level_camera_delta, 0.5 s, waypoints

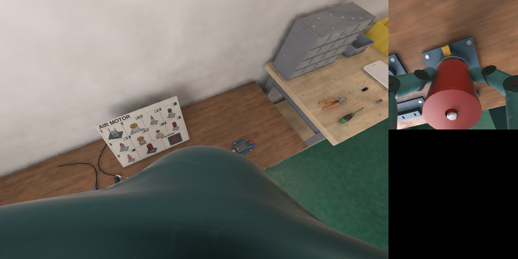R -337 877 31, 0 100 -2, 92 -1 -40, 51, tips 0 -34 152, 28 16 152, -29 17 152. Base. Camera 955, 0 90 44, 100 0 0

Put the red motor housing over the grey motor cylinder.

R500502499500500501486t500517494i478492492m525491490 B501500500
